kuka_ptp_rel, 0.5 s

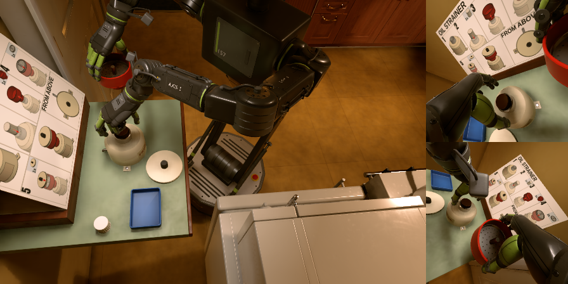R joints 142 72 -122 137 -99 73 -117, 380 -251 211, -1 0 -100, 100 5 -1, 96, tips 16 -8 124, 22 114 118, 4 112 122, -14 107 121, -28 106 101. L joints 107 6 -104 94 70 -63 75, 488 -107 144, 1 0 -100, -93 38 -1, 82, tips 15 2 124, 24 -95 125, 7 -95 125, -10 -40 66, -22 -39 60. Torso joints 471. Base. Camera 716 389 879, -44 -30 -85, -66 74 8

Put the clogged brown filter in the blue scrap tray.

R: PTP_REL {A1 -0.11, A2 -0.36, A3 0.10, A4 0.06, A5 -0.01, A6 -0.06, A7 0.41}
R: GRIP(90.9)
L: PTP_REL {A1 0.05, A2 0.43, A3 0.03, A4 0.44, A5 -0.05, A6 -0.03, A7 0.00}
L: GRIP(81.5)
